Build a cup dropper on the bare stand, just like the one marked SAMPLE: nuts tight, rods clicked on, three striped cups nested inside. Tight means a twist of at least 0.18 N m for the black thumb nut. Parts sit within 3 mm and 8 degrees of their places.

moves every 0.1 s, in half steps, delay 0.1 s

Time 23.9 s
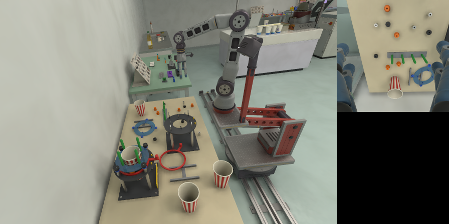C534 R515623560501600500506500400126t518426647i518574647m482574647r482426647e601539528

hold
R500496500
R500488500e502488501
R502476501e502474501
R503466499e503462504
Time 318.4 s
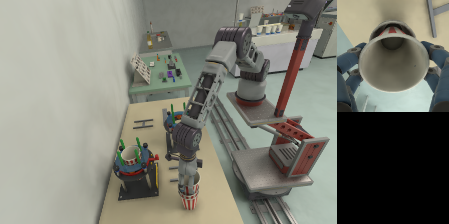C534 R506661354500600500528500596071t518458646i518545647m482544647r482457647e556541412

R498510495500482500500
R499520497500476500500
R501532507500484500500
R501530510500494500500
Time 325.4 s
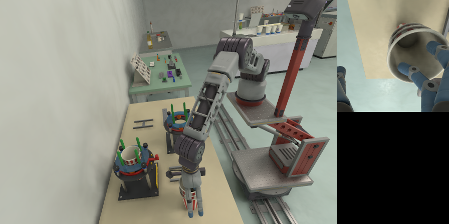C534 R507665345500600500493500600126t518412639i518560648m482512646r482413640e556549406

Ri500505500
Ri500506499m500491497
Ri500508498m500488495
Ri500511498m500487495
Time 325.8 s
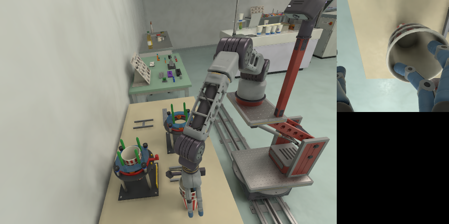C534 R507665345500600500493500600126t518412639i518560649m482508646r482413640e556549406

Ri500513497m500487494
Ri500515495m500486493
Ri500516495
hold
R500502500
R500506500
R500512500
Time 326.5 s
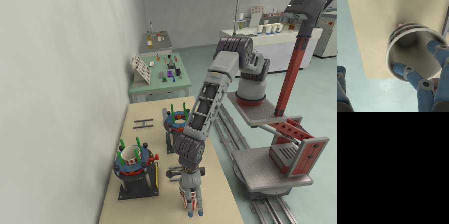C534 R507665345500600500493500600126t518412639i518560649m482507645r482413640e556549406

R500518500
R500520500i500510498m500496499
R498518503i500513497m500495499
R497514505i500516495m500493498
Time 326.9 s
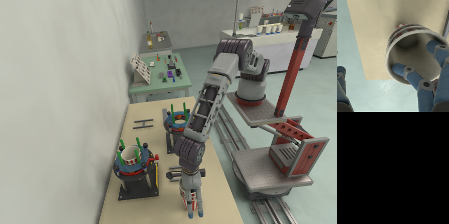C534 R507667345500600501493499600126t518412639i518560649m482508646r482413640e555550405

R502510501i500516495m500489496
R506510494m500488495
R503510499
R496510507
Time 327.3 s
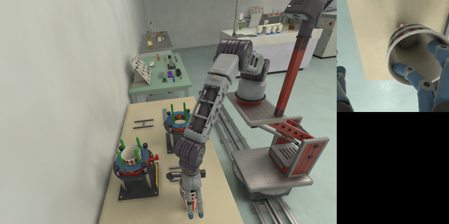C534 R507667344500600501493499600126t518412639i518561649m482508646r482413640e556550405

R498510503
R505510496
R505510496
R501510503
